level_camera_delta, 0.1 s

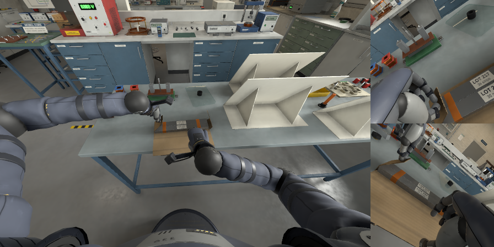R 28 469 299, -4 96 29, -10 -30 95, 29, tips 15 16 124, 15 77 125, 6 43 74, -10 40 66, -21 39 60. L -129 445 419, 10 99 1, 11 0 -99, 0, tips 16 -37 121, 18 -52 120, 7 -44 70, -10 -40 63, -21 -39 57. Base. Head 0 49. Camera 518, 0 75 66, 100 0 0

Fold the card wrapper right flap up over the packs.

R499500500500500500499t500500500i500500500m500500500r500500500l500500500 L509509500502500485500t500499501i499499502m500500497r500500497l501499498
